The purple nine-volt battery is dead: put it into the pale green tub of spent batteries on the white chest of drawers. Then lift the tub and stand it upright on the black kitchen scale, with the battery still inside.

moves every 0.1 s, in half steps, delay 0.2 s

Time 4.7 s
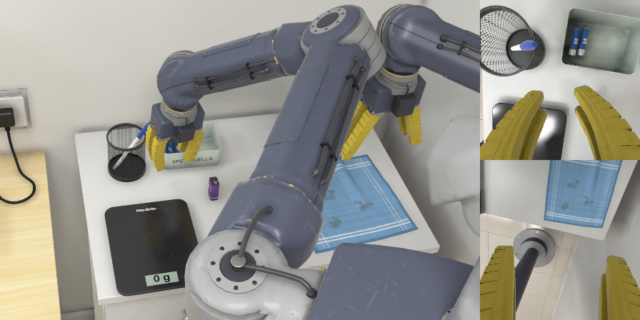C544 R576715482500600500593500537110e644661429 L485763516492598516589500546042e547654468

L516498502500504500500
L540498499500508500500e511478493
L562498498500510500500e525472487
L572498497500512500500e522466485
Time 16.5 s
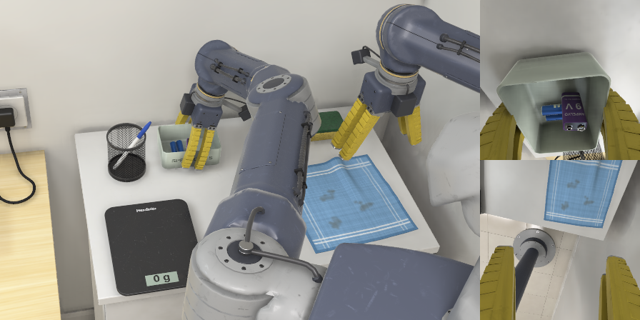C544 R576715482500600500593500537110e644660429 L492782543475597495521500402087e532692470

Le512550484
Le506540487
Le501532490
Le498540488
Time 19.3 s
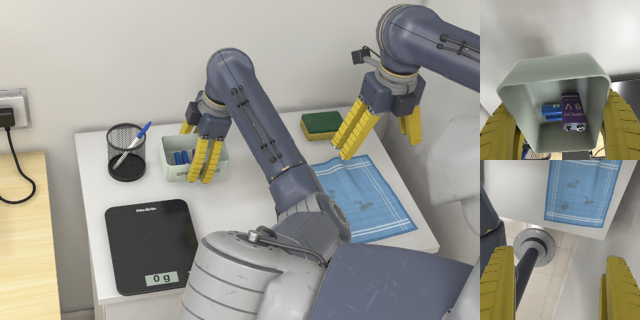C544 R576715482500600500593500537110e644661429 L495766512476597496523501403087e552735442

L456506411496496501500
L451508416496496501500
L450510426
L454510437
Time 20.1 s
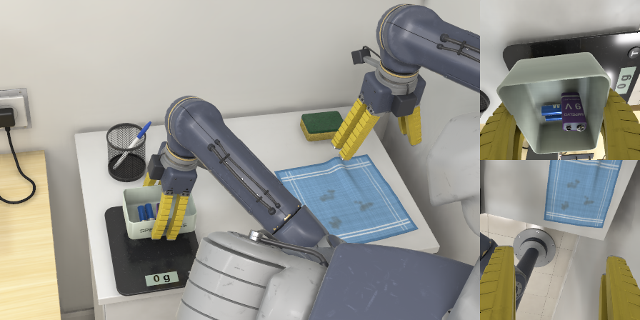C544 R575715482500600500593500537110e644661429 L479770480475597494525500403087e555743432

hold
hold
L500510498
L501522496
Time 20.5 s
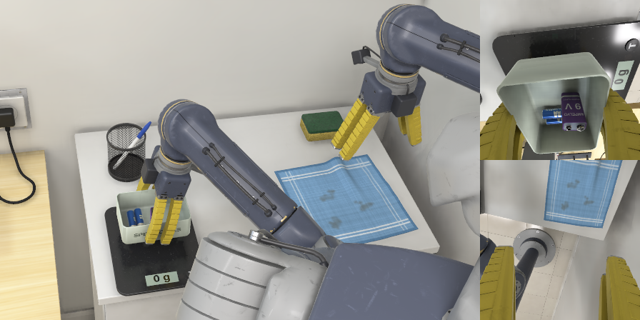C544 R575715482500600500593500537110e644660429 L478770479475597493525500403087e555743432

L501528496
L502526498
L502524500
L502520498
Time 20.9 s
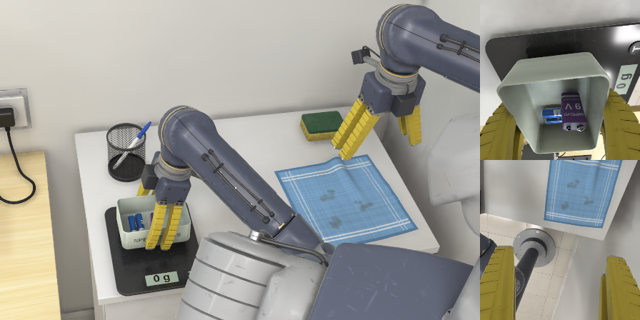C544 R575715482500600500593500537110e644660429 L478774478475597493525500403087e553747428

L500512498
hold
L500500500
hold
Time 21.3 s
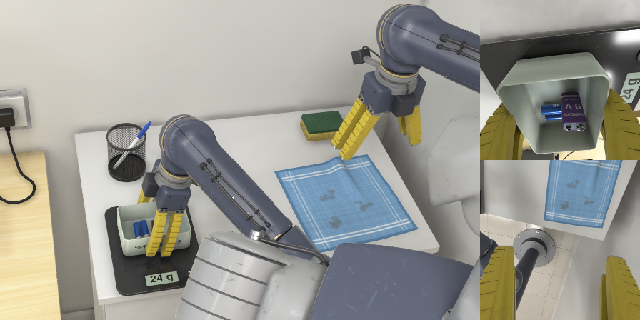C544 R576715482500600500593500537110e644660429 L478778478476597494525500403087e552749426

L500500500500500502519
hold
hold
hold
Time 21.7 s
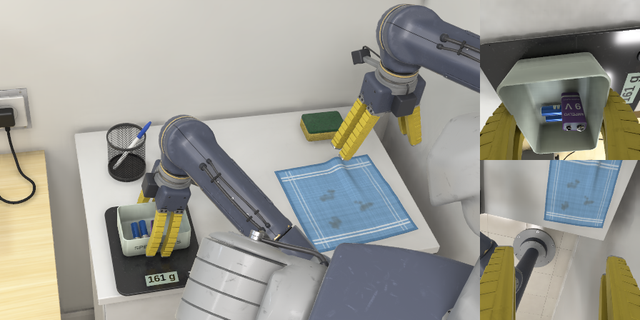C544 R576715482500600500593500537110e644660429 L478778478475597494525500403087e552750426

hold
hold
L500496500
L500474500
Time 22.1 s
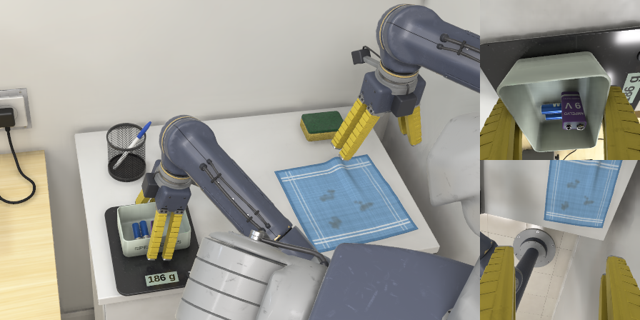C544 R576715482500600500593500537110e644660429 L478778478475597494525500403110e552750426

L500446498
L501418496
L503400490498500500500
L508406471
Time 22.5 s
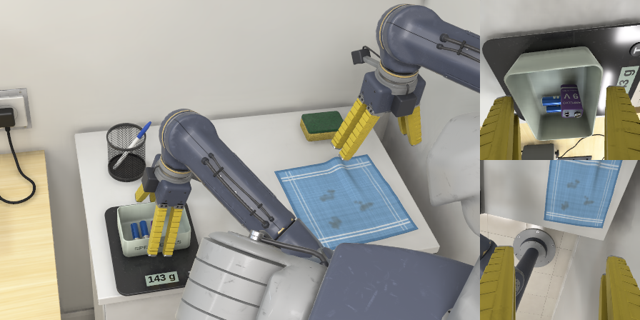C544 R576715482500600500593500537110e644660429 L478770478475597494525501403110e556742432

L513422456
L511444458
L509462473
L504482485
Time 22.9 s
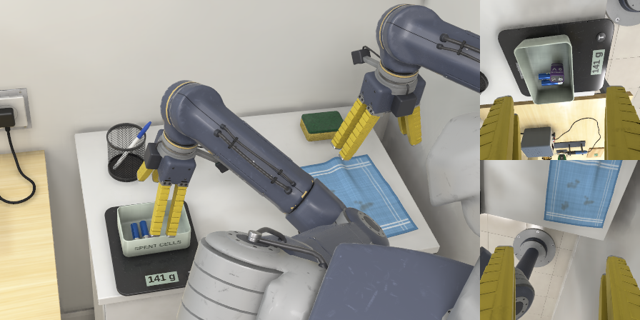C544 R576715481500600500593500537110e644660429 L480751471475597494525501403110e566728439

hold
hold
hold
hold
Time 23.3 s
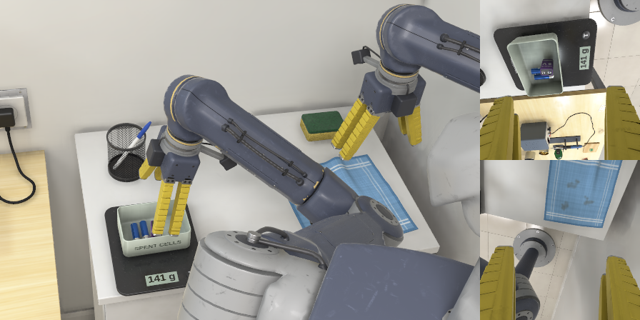C544 R575715482500600500593500537110e644660429 L481748468475597494525500403110e567726439

hold
hold
hold
hold
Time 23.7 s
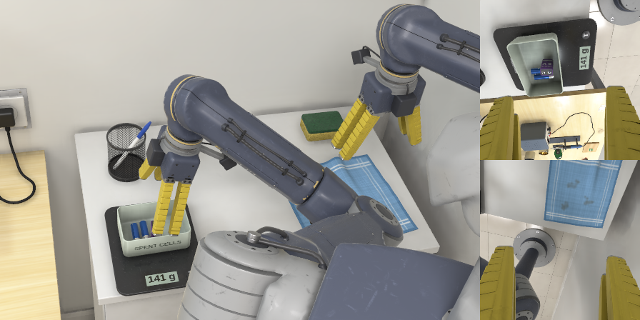C544 R576715482500600500593500537110e644660429 L481748468475597493525500403110e567726439

hold
hold
hold
hold
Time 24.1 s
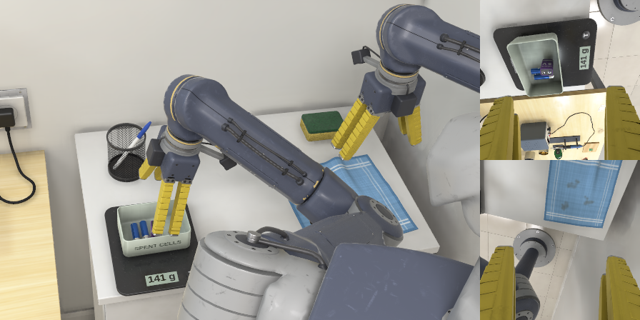C544 R576715482500600500593500537110e644660429 L481748468475597493525500403110e567726439

done
